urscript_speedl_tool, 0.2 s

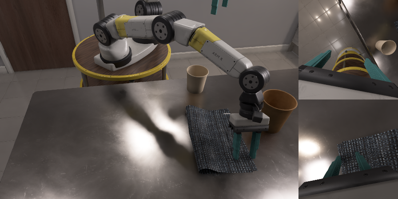R 318 659 488, 1 93 -36, -100 -2 -8, 47. L 321 382 1100, 0 100 0, -60 0 -80, 110. Camera 1577, 0 65 76, 100 1 0

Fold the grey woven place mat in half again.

speedl(in_tool([-0.003, -0.003, 0.016, 0.00, 0.00, 0.00]), a=5) # right
rq_move(157) # right
speedl(in_tool([-0.002, 0.000, -0.001, 0.00, 0.00, 0.00]), a=5) # left
rq_move(0) # left
